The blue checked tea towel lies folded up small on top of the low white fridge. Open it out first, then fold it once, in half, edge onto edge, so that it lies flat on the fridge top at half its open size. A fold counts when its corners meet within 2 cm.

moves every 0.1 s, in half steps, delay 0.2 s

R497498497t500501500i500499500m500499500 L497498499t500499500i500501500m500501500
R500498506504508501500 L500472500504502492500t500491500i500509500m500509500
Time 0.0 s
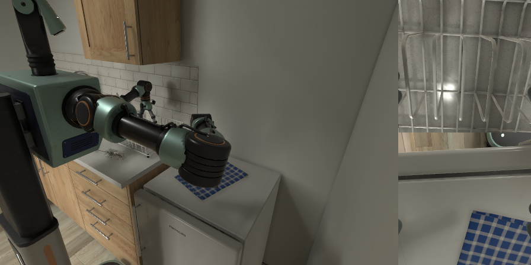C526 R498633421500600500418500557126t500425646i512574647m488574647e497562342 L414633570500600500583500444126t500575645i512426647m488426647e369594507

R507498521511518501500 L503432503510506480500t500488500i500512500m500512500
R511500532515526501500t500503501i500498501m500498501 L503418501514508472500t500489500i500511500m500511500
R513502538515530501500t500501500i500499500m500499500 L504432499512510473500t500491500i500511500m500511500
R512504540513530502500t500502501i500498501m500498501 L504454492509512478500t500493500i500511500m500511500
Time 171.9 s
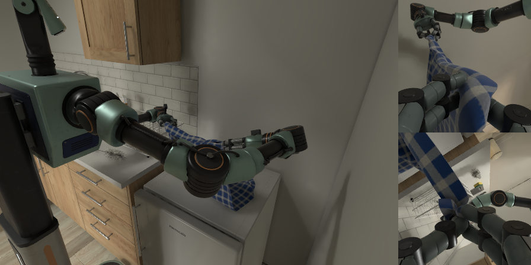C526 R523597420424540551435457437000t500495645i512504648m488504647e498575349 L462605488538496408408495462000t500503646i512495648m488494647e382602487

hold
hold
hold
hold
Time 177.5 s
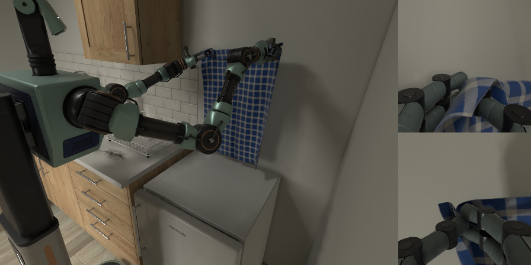C526 R575514483575489565503599514000t500496645i512504648m488505648e499582407 L511522550590461517517495402000t500503646i512495648m488495647e396567494

hold
hold
hold
hold
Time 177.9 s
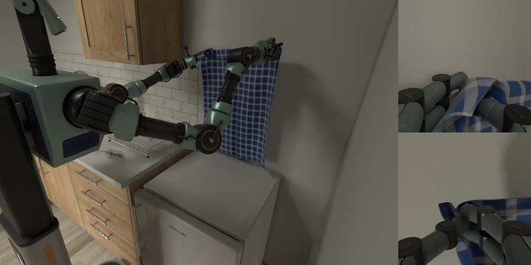C526 R575514483575489565503599514000t500496645i512504648m488505648e499582407 L511522550590461517517495402000t500503646i512495648m488495647e396567494

hold
hold
hold
hold
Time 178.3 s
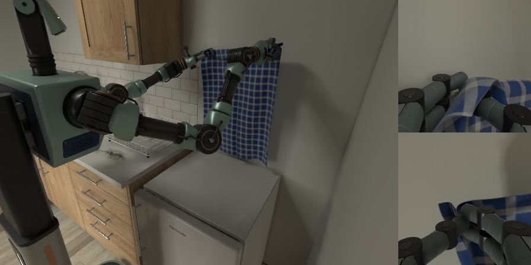C526 R575514483575489565503599514000t500496645i512504648m488505648e499582407 L511522550590461517517495402000t500503646i512495648m488495647e396567494

hold
hold
hold
hold
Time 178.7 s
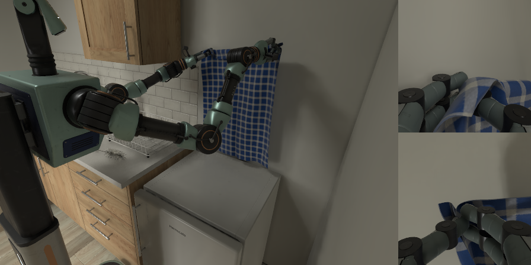C526 R575514483575489565503599514000t500496645i512504648m488505648e499582407 L511522550590461517517495402000t500503646i512495648m488495647e396567494

hold
hold
hold
hold
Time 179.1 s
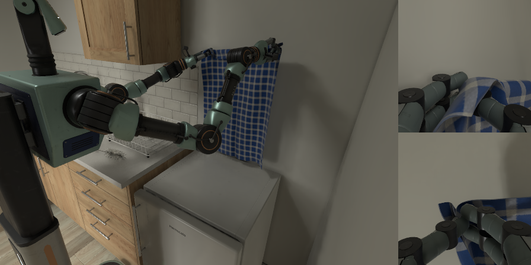C526 R575514483575489565503599514000t500496645i512504648m488505648e499582407 L511522550590461517517495402000t500503646i512495648m488495647e396567494

hold
hold
hold
hold
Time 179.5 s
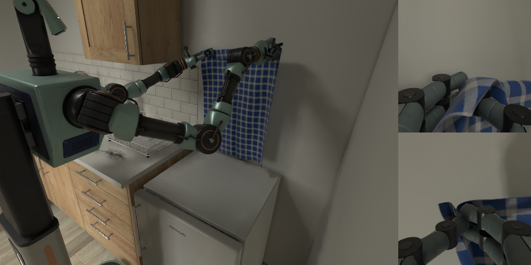C526 R575514483575489565503599514000t500496645i512504648m488505648e499582407 L511522550590461517517495402000t500503646i512495648m488495647e396567494

hold
hold
hold
hold
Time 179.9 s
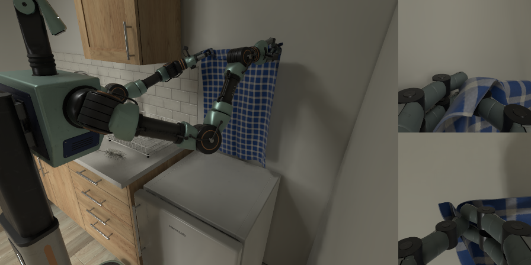C526 R575514483575489565503599514000t500496645i512504648m488505648e499582407 L511522550590461517517495402000t500503646i512495648m488495647e396567494

hold
hold
hold
hold
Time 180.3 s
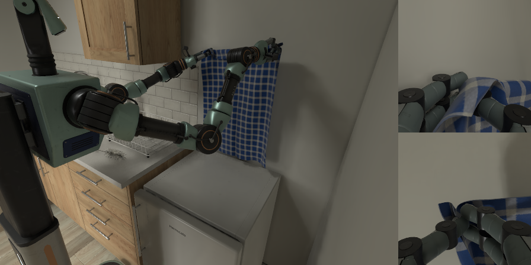C526 R575514483575489565503599514000t500496645i512504648m488505648e499582407 L511522550590461517517495402000t500503646i512495648m488495647e396567494

hold
hold
hold
hold
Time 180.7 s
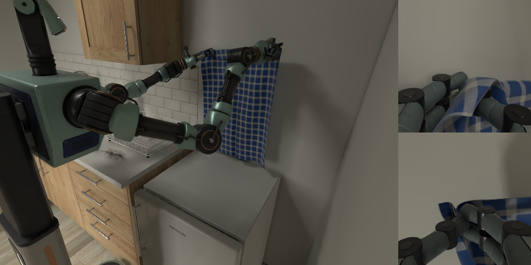C526 R575514483575489565503599514000t500496645i512504648m488505648e499582407 L511522550590461517517495402000t500503646i512495648m488495647e396567494

hold
hold
R497496497 L492498494
R504498488499502498500 L495502479501510502500
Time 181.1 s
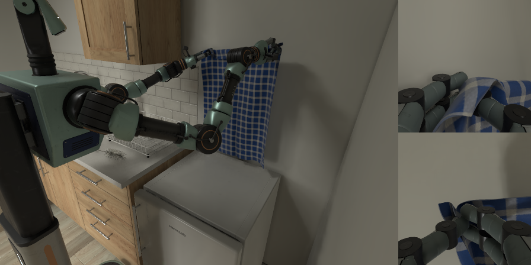C526 R575514483575489565503599514000t500496645i512504648m488505648e499582407 L511522550590461517517495402000t500503646i512495648m488495647e396567494

R514502478499506496500 L498508463502518506500
R518504473496508495500 L501508455504522505500
R518502473496508495500 L503508454503522503500
R509500482 L501502472501514502500
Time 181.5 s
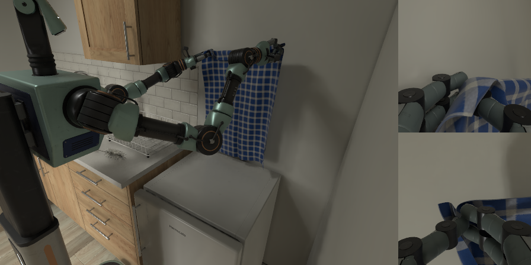C526 R577515481576488563505599513000t500496645i512504648m488505648e500582405 L512523545592463509508496400000t500503646i512495648m488495647e396568494

hold
hold
hold
hold
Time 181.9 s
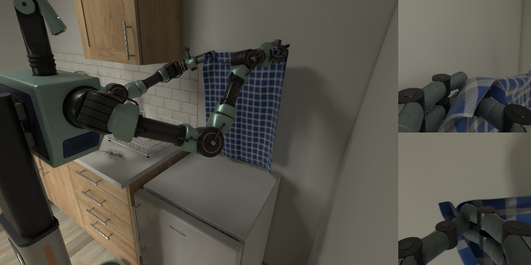C526 R580515478578488562506599511000t500496645i512504648m488505648e500583402 L513524540593464501500497400000t500503646i512495648m488495647e396567494

hold
R482508485496500501500 L482512485500506500500
R467520473491500503500 L470528474500512500500
R459526468487500506500 L466536474503516501500
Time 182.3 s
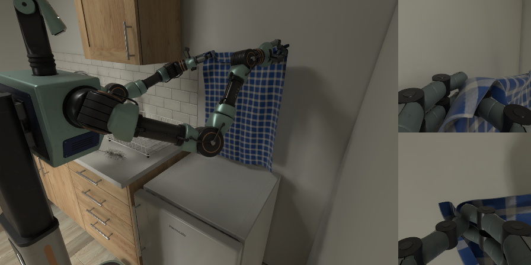C526 R579515478578488562506599511000t500496645i512504648m488505648e500583403 L513524540593464501500497400000t500503646i512495648m488495647e396567494

R460526469487502506500 L468530475504518501500
R461526471488502508500 L469532477504518501500
R461528473488502508500 L469532479503516501500
R461530473488500508500 L471532478503516501500
